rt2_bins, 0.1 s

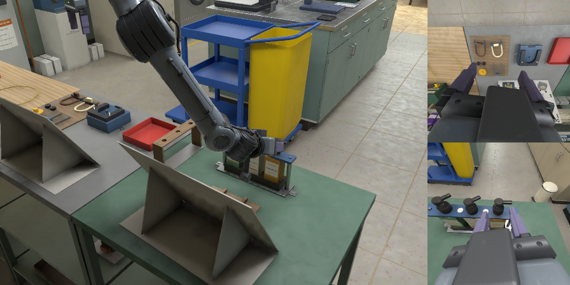R 355 -582 175, 86 18 -49, 31 -93 21, 46. L 263 381 358, 0 0 -100, 0 -100 0, 94. Base. Camera -417 -1161 782, 58 62 -53, 73 -69 -1

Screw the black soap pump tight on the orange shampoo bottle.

0 130 129 133 105 149 142 130 128 128 128 128 128 128 0 128 128 128
